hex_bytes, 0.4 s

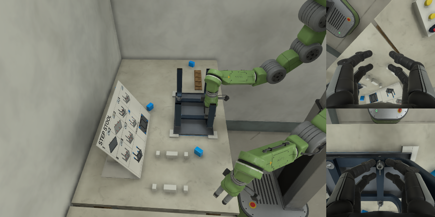R 217 948 888, 0 100 0, -5 0 -100, 22, tips 18 -19 147, 18 19 147, -18 19 146, -18 -19 146. L 207 871 402, -12 99 12, -72 0 -69, 37, tips 18 26 146, 18 -27 146, -18 -26 146, -18 27 146. Base. Camera 1874, -3 71 70, 100 4 0

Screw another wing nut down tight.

8027FA825800800800D898008268008007E88018007E680780081B806800800800800800800B52800800800800800800800800800800800800800800800
